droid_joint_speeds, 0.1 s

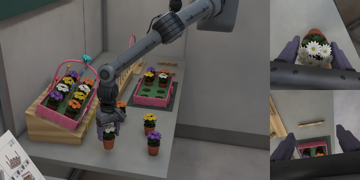R joints 89 104 -101 133 -81 -8 28, 240 -460 282, 0 0 -100, -100 -1 0, 93. L joints 78 68 -122 71 -47 8 53, 405 589 103, 0 1 -100, 71 71 1, 68. Torso joints 629. Base. Camera 92 1612 834, 18 -88 -43, -98 -21 3

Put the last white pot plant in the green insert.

[0.00, 0.00, 0.01, 0.00, -0.01, 0.00, -0.01, 0.01, 0.09, 0.08, 0.04, 0.08, -0.12, -0.03, -0.03, 0.34, -0.001, 0.000, 0.000, 0.00]
